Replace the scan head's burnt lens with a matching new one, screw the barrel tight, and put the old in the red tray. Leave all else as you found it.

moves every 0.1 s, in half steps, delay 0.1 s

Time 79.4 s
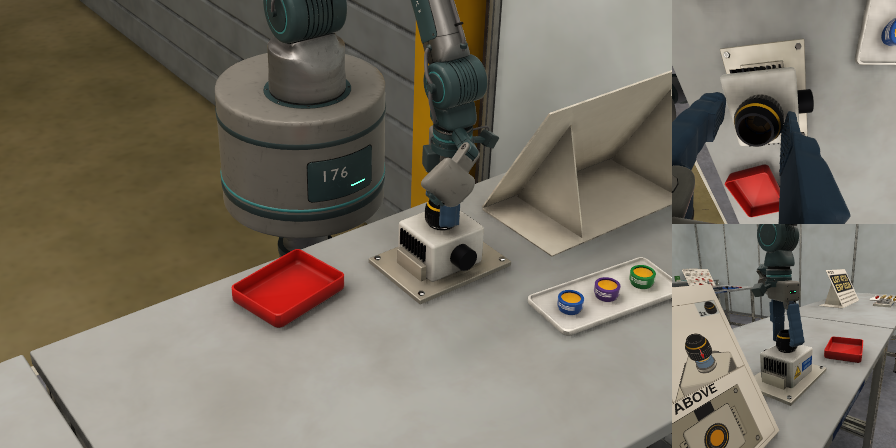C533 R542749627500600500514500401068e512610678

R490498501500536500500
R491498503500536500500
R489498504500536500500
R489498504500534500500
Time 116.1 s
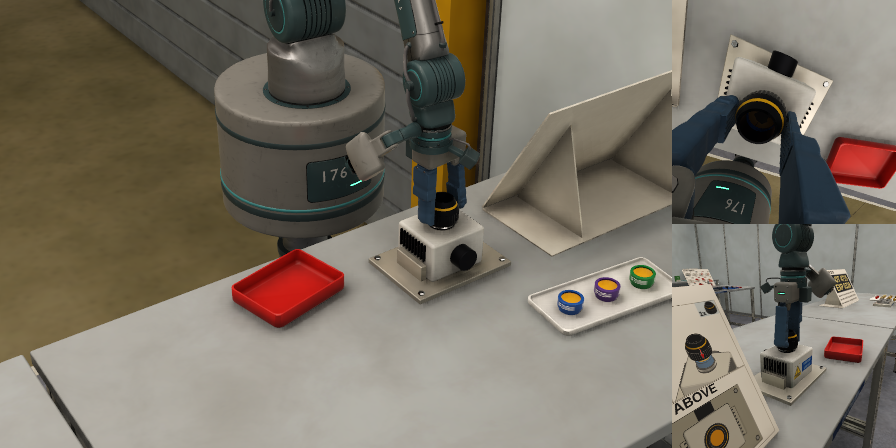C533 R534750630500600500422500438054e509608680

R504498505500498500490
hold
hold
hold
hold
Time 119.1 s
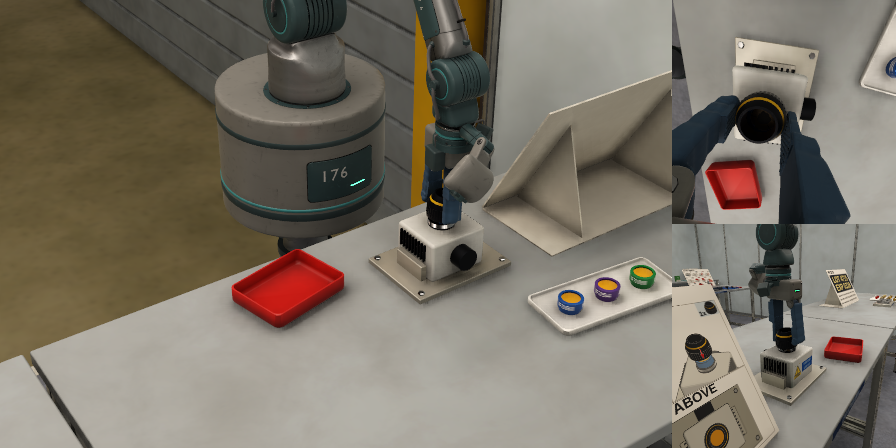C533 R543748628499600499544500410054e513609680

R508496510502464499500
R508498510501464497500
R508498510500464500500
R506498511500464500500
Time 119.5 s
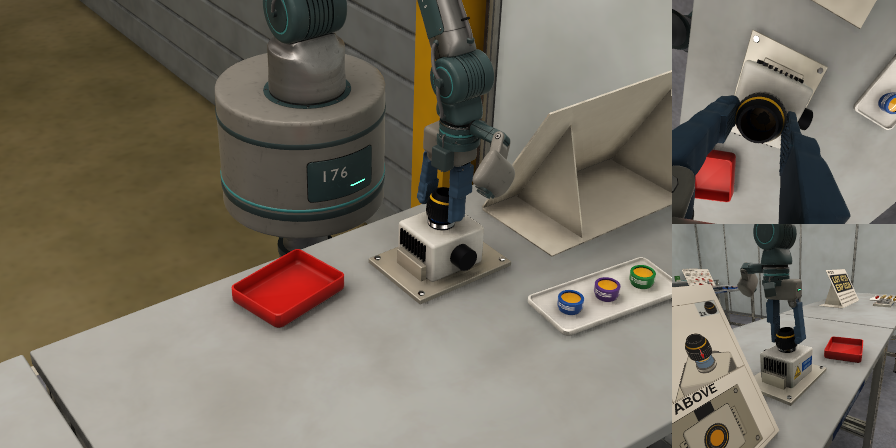C533 R545748629500600500566500425054e514609680

R506496511502464499500
R504496511502464499500
R504498511502464499500
R504498511500466500500
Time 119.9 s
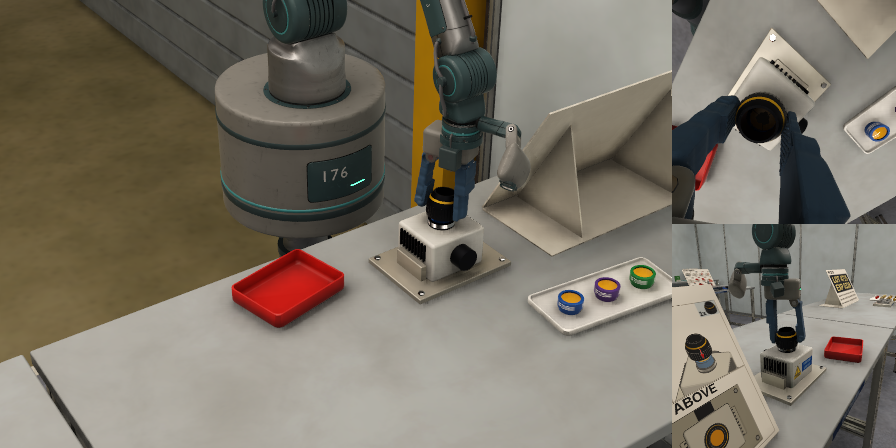C533 R546748631500600500584500446054e514609681

R504496511500466500500
R502496512500464500500
R502498512502464499500
R500498513502464499500
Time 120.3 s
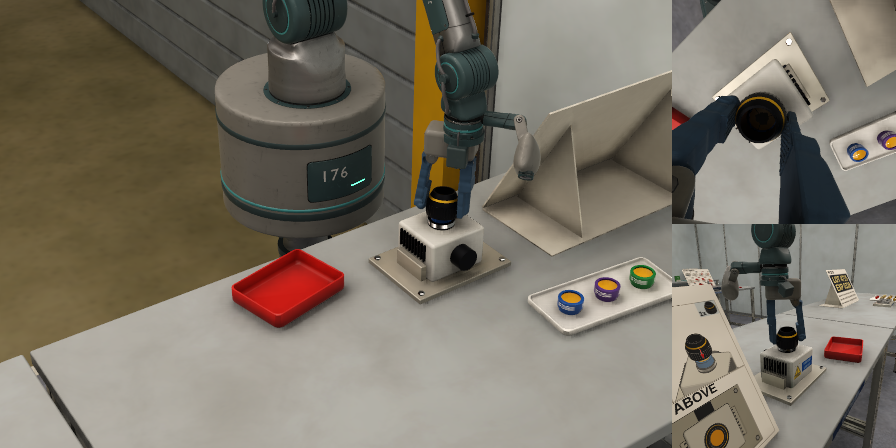C533 R547748632500600499596500471054e515608682

R500498513502464499500
R500498513502466499500
R500498513500466500500
R498496513500464500500
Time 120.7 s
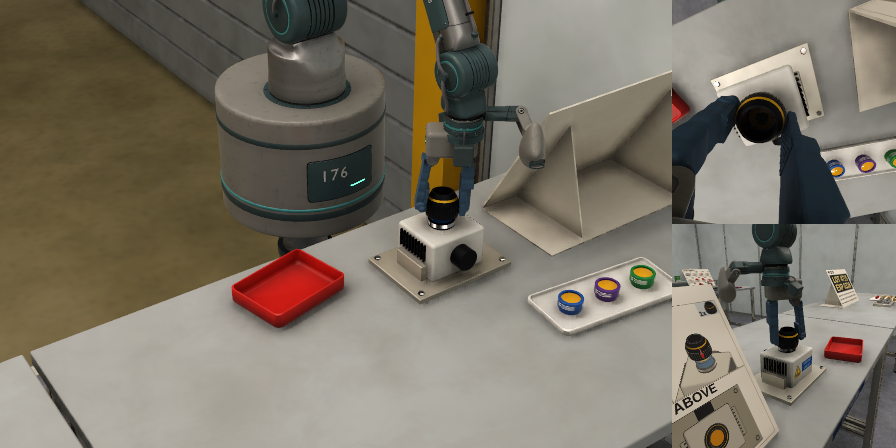C533 R547748634500600500600500498054e515608683

R498496513500464500500
R498496511502464499500
R498496511503466501500
R497498510500474500500
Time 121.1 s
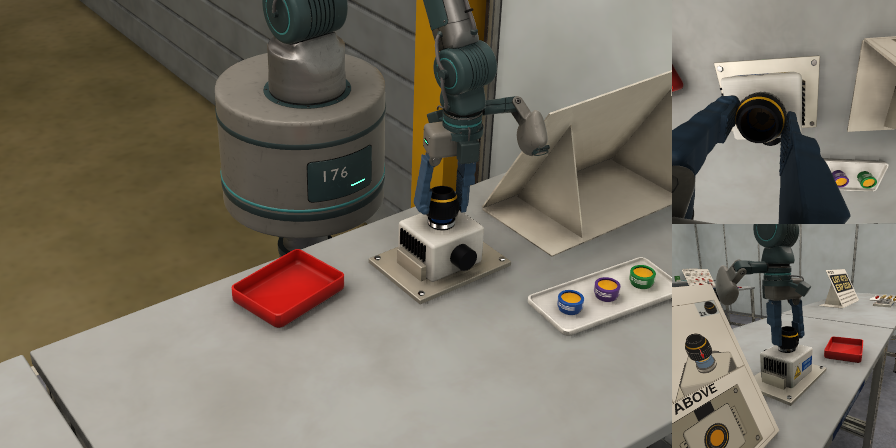C533 R547748636500600500597500525054e514607684

R497498510500480500500
hold
hold
hold
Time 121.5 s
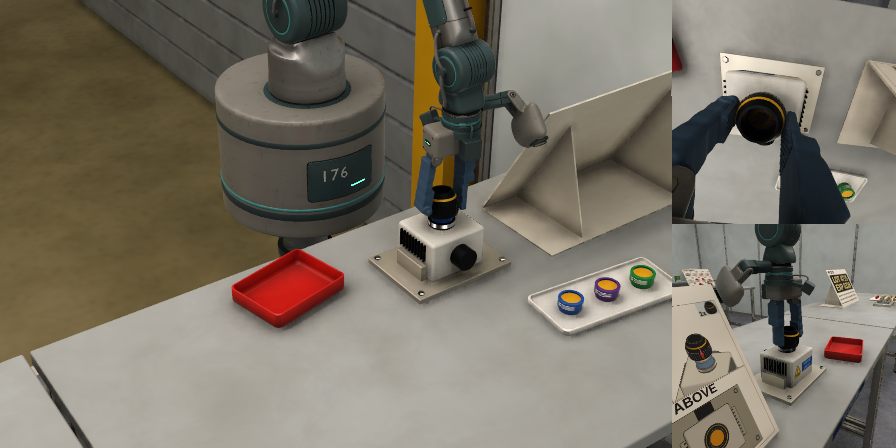C533 R547747637500600500592500540054e514607685

hold
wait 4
R501498504504500501500
R503496508509500501500
R503496508513500502500
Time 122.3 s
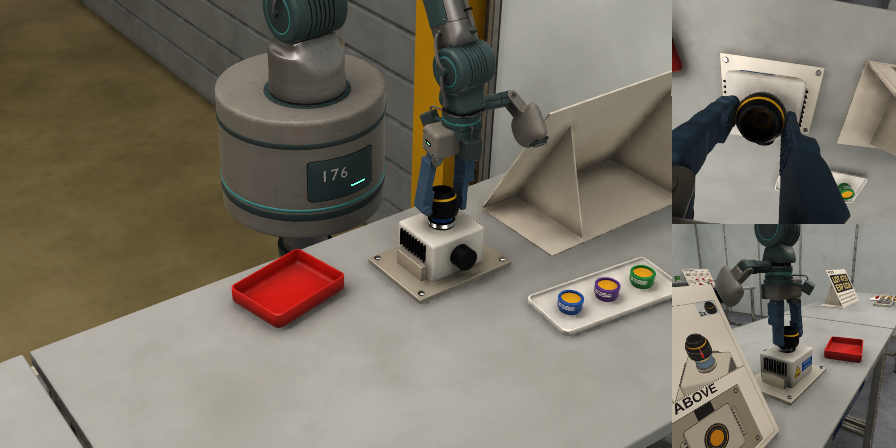C533 R547747637500600501592500540054e514607685

R500496506514502504500
R501494504514502504500
R501492504513500502500
R499492504511500501500
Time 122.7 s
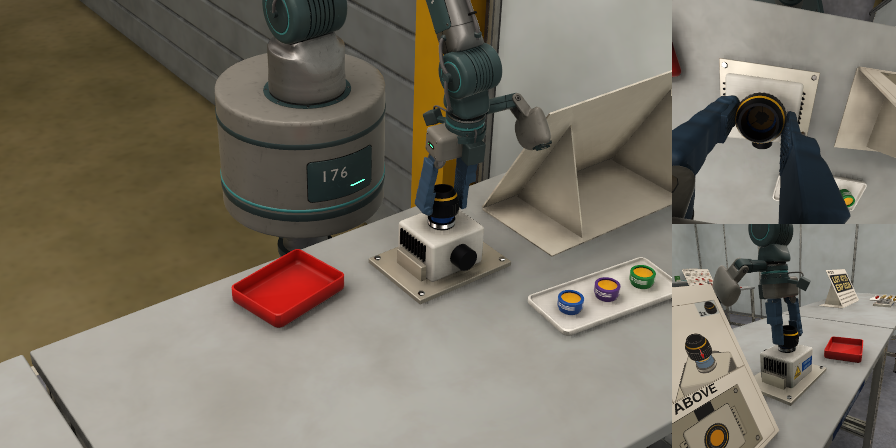C533 R547747638497599510592499540054e515609682

R499492504507502502500
R499490504
R501488502
R501486502
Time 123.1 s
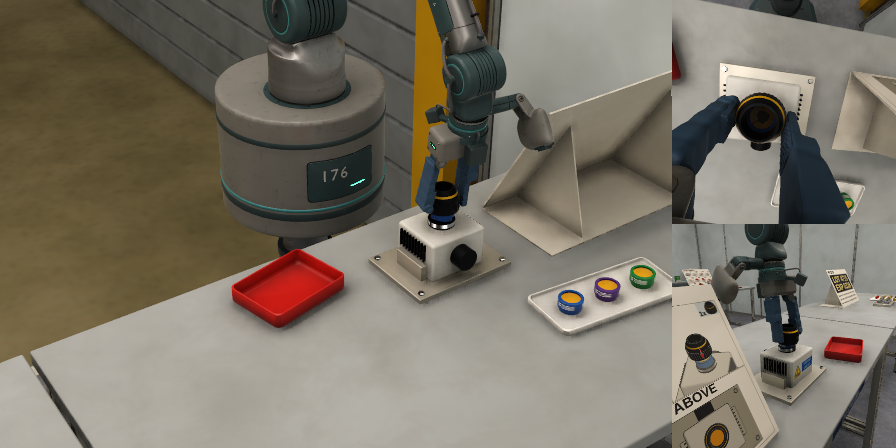C533 R547745638496599515592498540054e515609681

R498484501
hold
R498494501
hold
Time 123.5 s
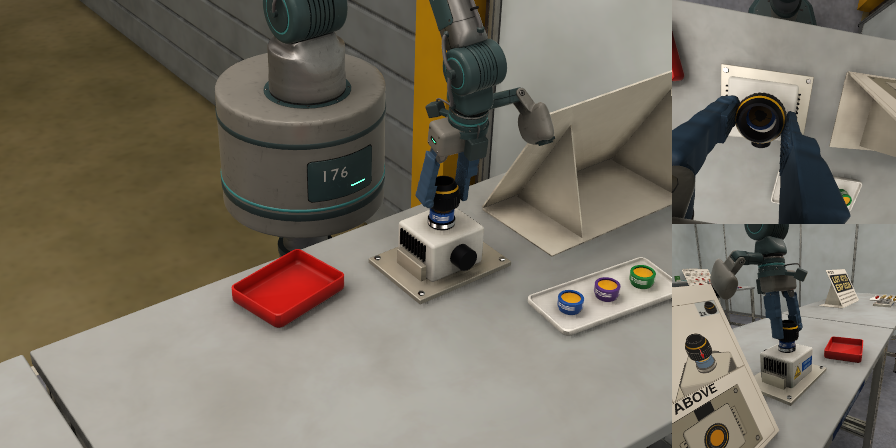C533 R547743638496599515592497540054e514608682

hold
hold
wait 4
R494486494497500499500
R486474484495500498500
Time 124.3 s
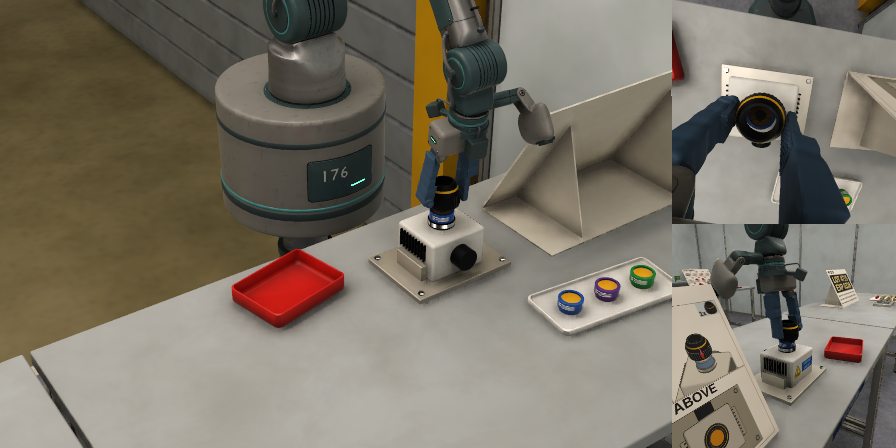C533 R547743638496599515592497540054e514608682

R474478467493500498500
R464488451491500499500
R461498442491500499500
R459502442491500499500
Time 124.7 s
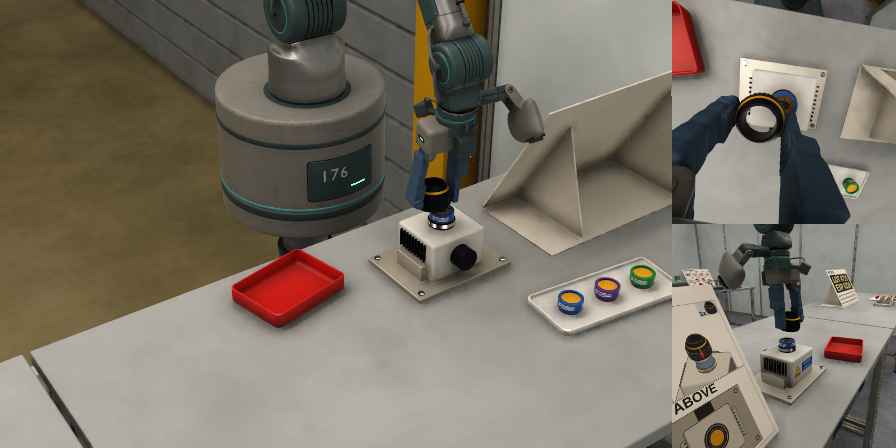C533 R541739629498599510592498540054e510607682

R459504442491500499500
R457504443491500499500
R457506443494500500500
R460510444494500500500
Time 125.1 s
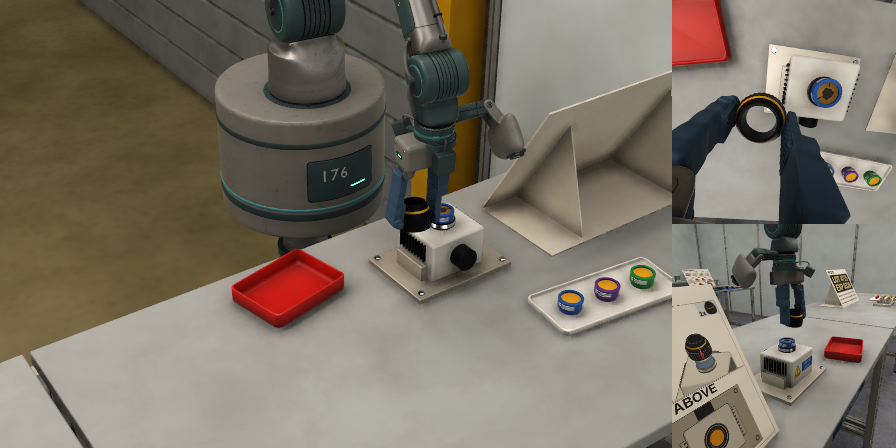C533 R532741616499600505592499540054e506609677

R463520447
R467530452496500499500
R470538455496500499500
R470544462496500499500
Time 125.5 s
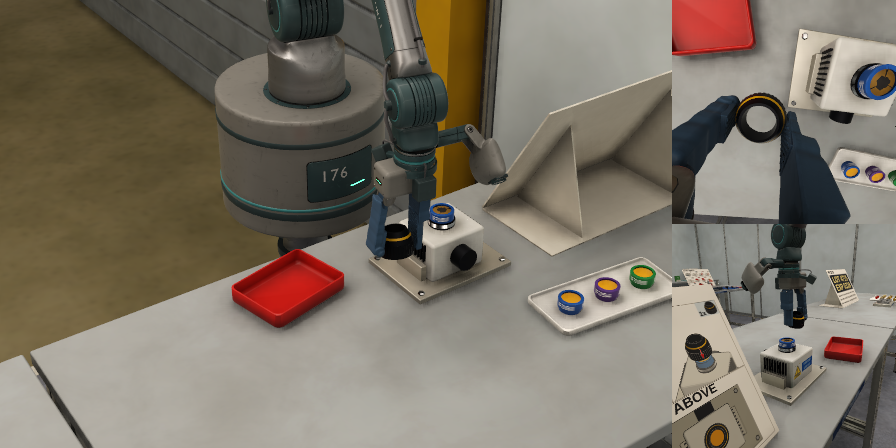C533 R524748603500600502592499540054e503616666

R474552469
R481556475496500501500
R488562483
R490564491
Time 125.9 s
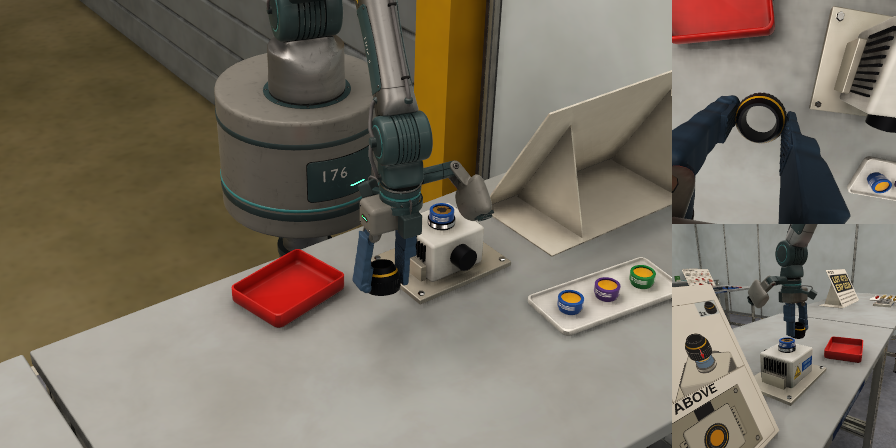C533 R519759597500600501592500540054e502622659

R495552498
R498536501
R501522502
R501514504
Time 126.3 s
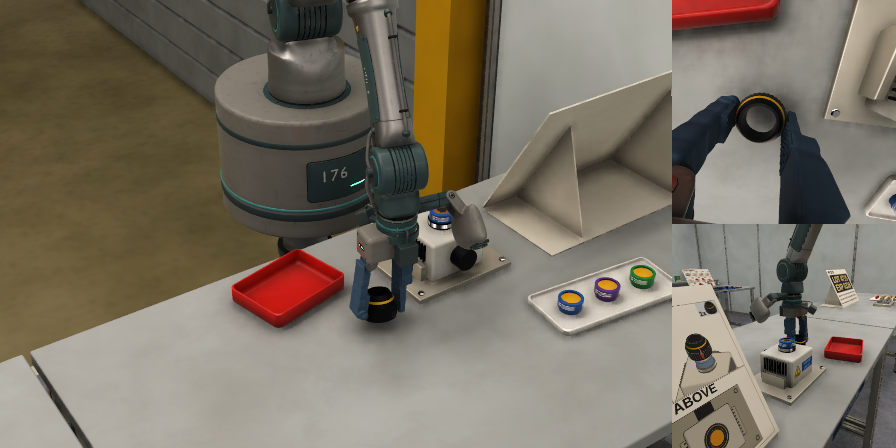C533 R518770596500600500592500540054e503630653

hold
hold
hold
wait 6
R499502503
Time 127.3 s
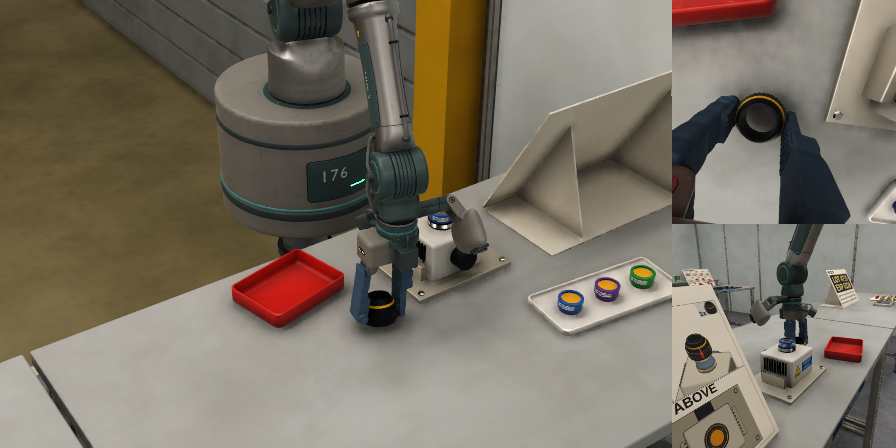C533 R519771596500600500592500540054e504631652

R499506503
R500506500
R499508503
R499510503
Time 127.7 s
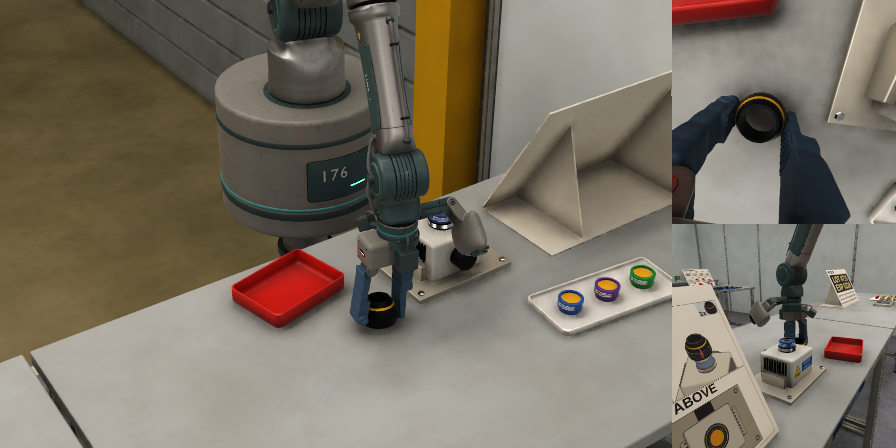C533 R518772596499600500592501540054e504632651

R499512504
hold
R498510507
hold
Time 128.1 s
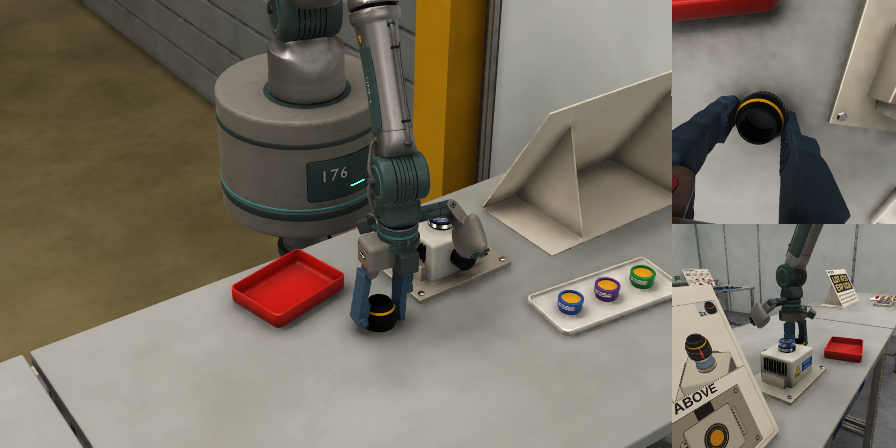C533 R518773595499600500592501540054e504632651

hold
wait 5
R498504507
R498502507499500498515
R499502504499500498514
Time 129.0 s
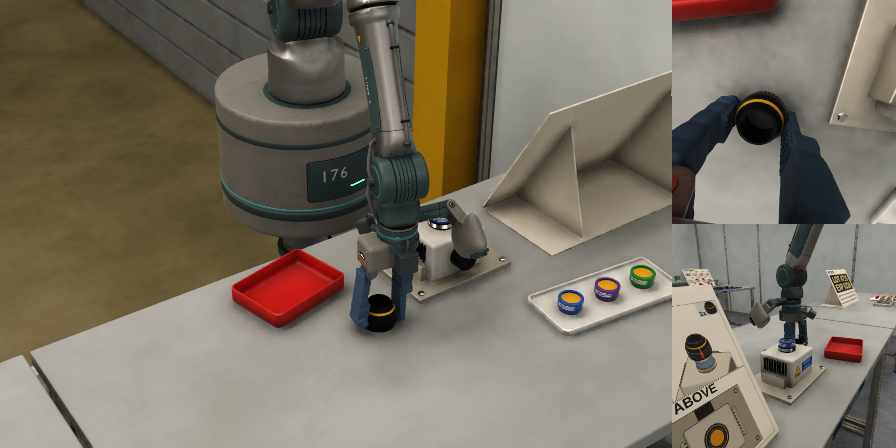C533 R518773596499600500592501540054e504632651

R499502504
hold
hold
R504492505
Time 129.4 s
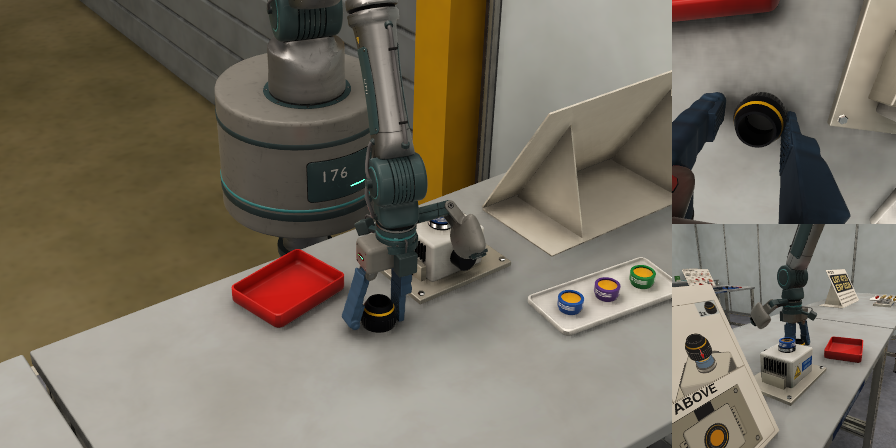C533 R518774596500600500592500540068e504633651

R506486506
R506472504
R501458502
R499440503
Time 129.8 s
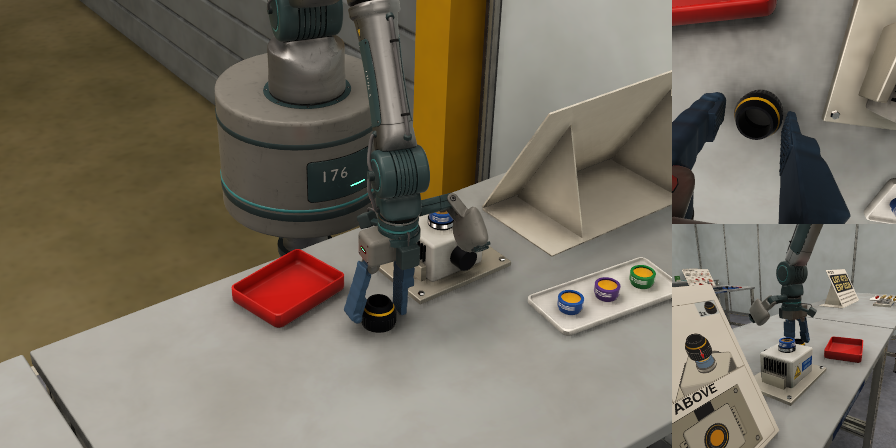C533 R519770596500600500592500540068e504630652

R502426506
R509420514
R519424525502500499503
R528432537
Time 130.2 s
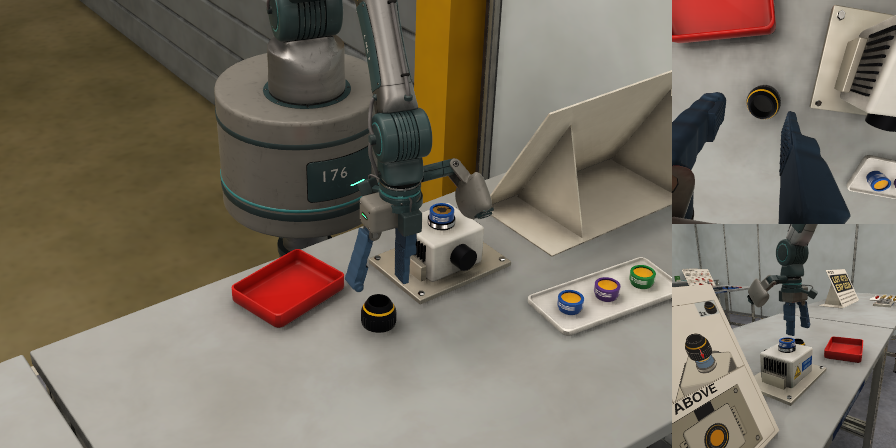C533 R521753599501600500592500540068e502619663

R533440546501500502496
R538450555
R544460559500500500492
R544470561
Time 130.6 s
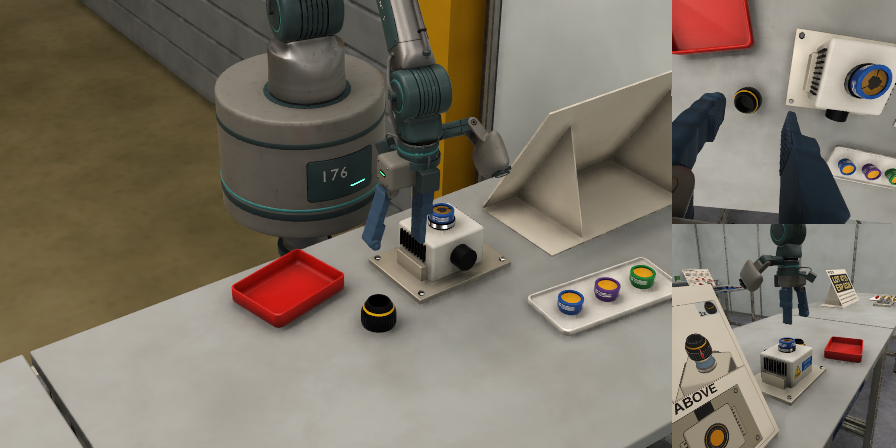C533 R528743608500600499592501540063e504612671

R543476563
R544482565
R546486567
R545492569
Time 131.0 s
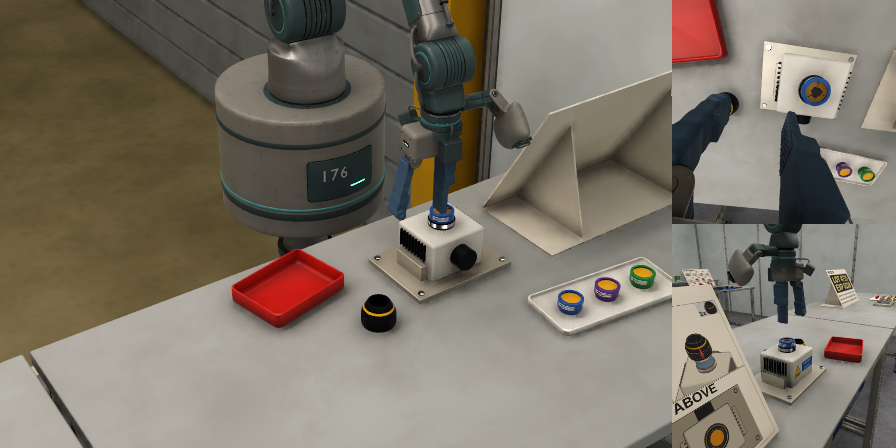C533 R539738624500600499592501540063e508605683

R540498569502500499496
R528508556
R517512538
R507508521
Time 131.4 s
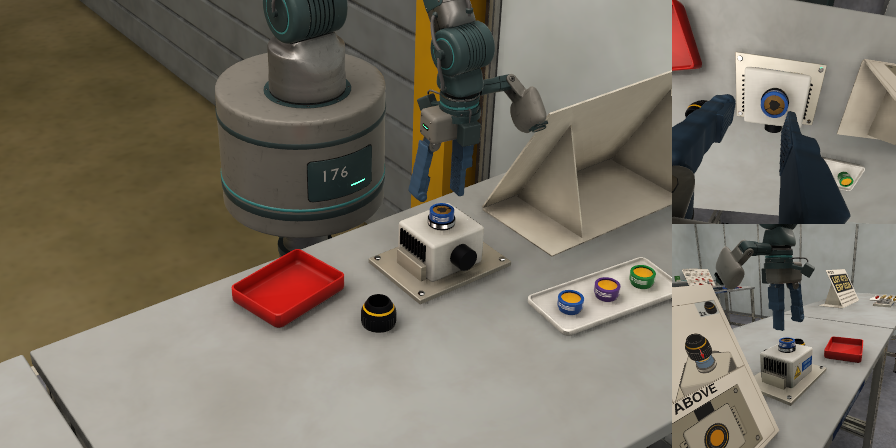C533 R545739635499600500592501540059e510604688

hold
hold
R498498501
hold
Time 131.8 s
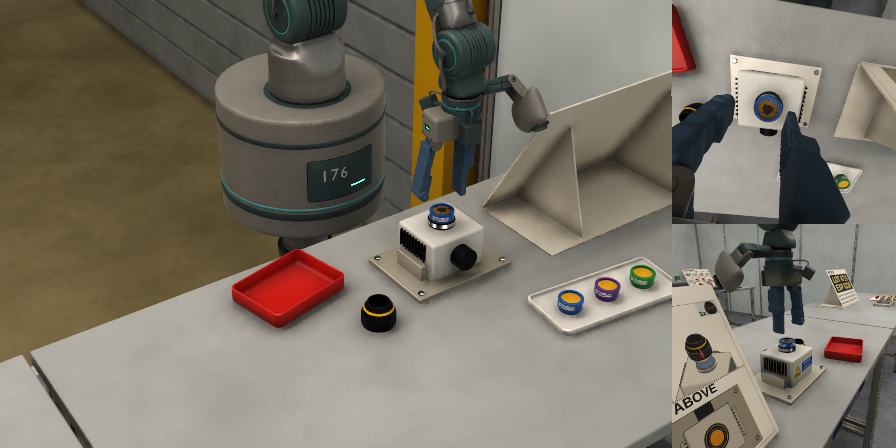C533 R546740636500600500592500540059e511604689

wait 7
R498504501
R498512501500500500497
R498520501
R498524501499500498494
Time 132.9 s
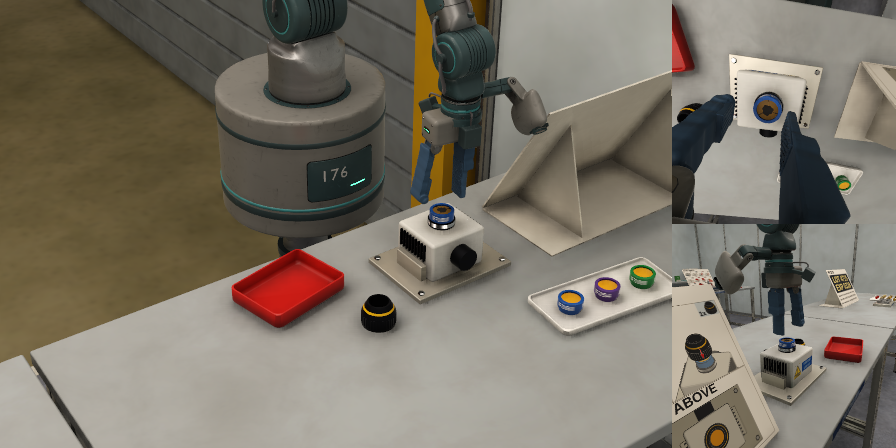C533 R546742636500600500592500540059e512605687

R496526501
R494526502500500500495
R494520502
R494512500
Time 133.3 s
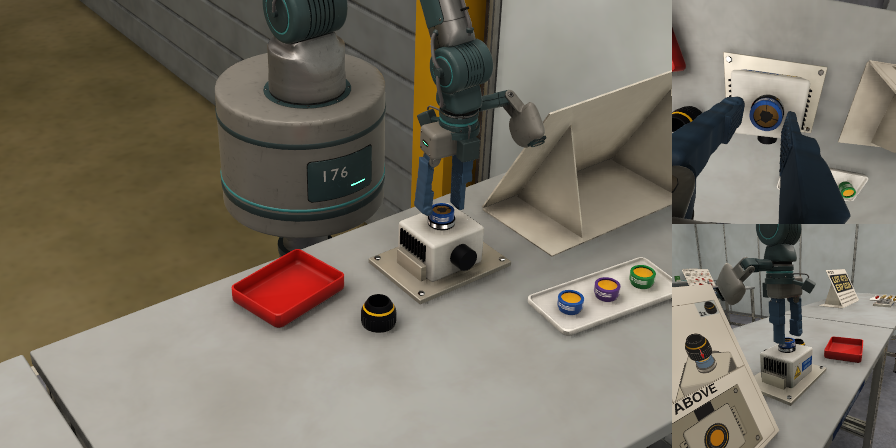C533 R546747636500600500592500540048e514607684

R496504499
hold
hold
R499498503500500500487
hold
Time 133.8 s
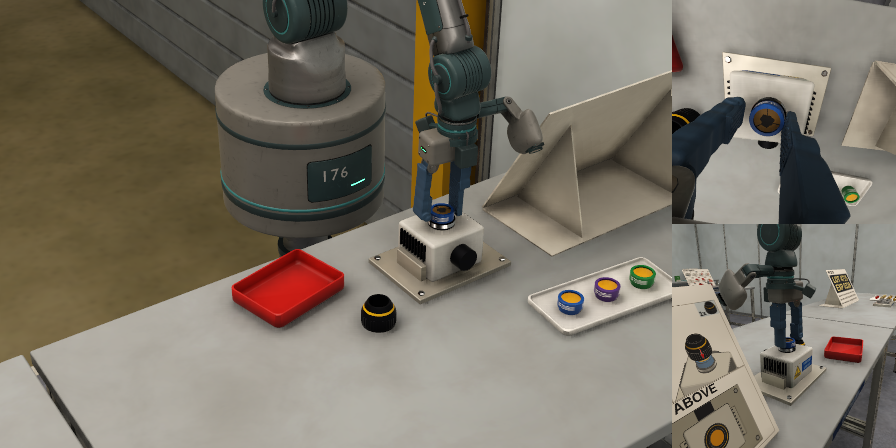C533 R545749636500600500592500540048e514608683

hold
hold
hold
hold
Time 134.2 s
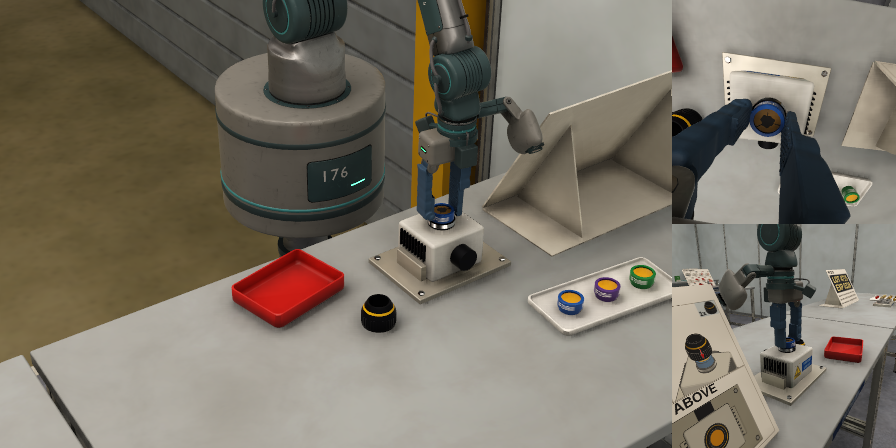C533 R545749636500600501592500540040e514608683

R498498501498500501493
hold
hold
R499498503500500500504
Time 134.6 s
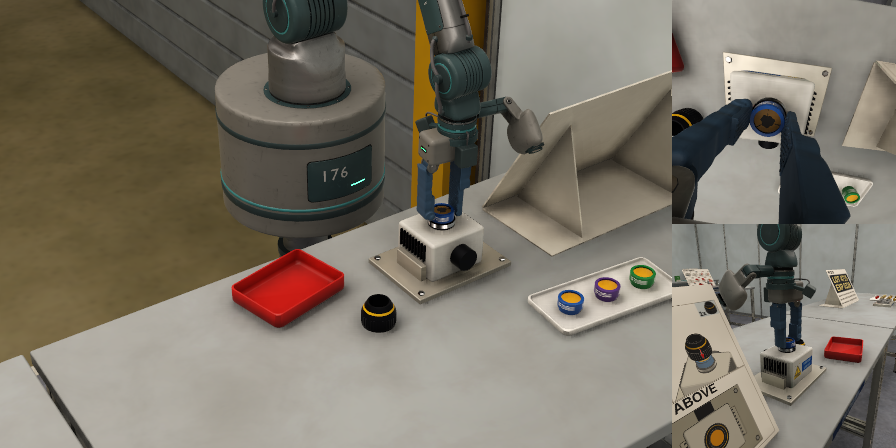C533 R545749636500600500592500540040e514608683

hold
R499496503
R500494500
R501492502
